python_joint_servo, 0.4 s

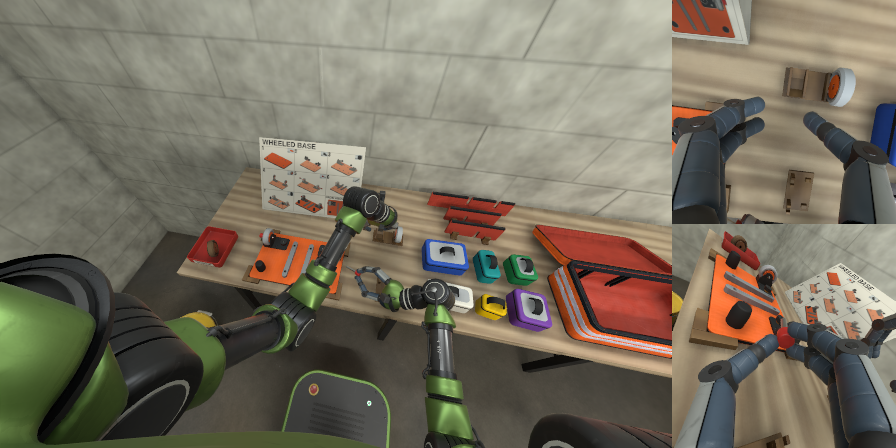R joints -2 -10 104 -122 96 149, 455 3 943, 46 88 -12, 68 -25 69, 7, tips 0 -13 145, 12 12 146, -12 9 146. L joints -22 22 95 27 -82 111, 630 -28 983, 37 4 -93, 5 -100 -2, 38, tips 0 28 145, 12 -27 146, -12 -27 146. Torso joints 666. Base. Head 12 53. Camera 107 14 1664, 59 12 -80, 20 -98 0
right.servo_j([-0.032, -0.168, 1.816, -2.138, 1.668, 2.604])
right.gripper.move(0.007)
right.move_thumb(0.000, -0.013, 0.145)
right.move_index(0.012, 0.012, 0.146)
right.move_middle(-0.012, 0.009, 0.146)
left.servo_j([-0.382, 0.379, 1.656, 0.475, -1.428, 1.938])
left.gripper.move(0.038)
left.move_thumb(0.000, 0.028, 0.145)
left.move_index(0.012, -0.027, 0.146)
left.move_middle(-0.012, -0.027, 0.146)
torso.move(0.666)
base.move(0.000, 0.000, 0.000)
head.move(0.201, 0.919)

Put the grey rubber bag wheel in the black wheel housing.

right.servo_j([-0.031, -0.168, 1.816, -2.138, 1.668, 2.604])
right.gripper.move(0.000)
right.move_thumb(0.000, -0.008, 0.143)
right.move_index(0.012, 0.005, 0.143)
right.move_middle(-0.012, 0.008, 0.146)
left.servo_j([-0.468, 0.557, 1.316, 0.494, -1.275, 1.910])
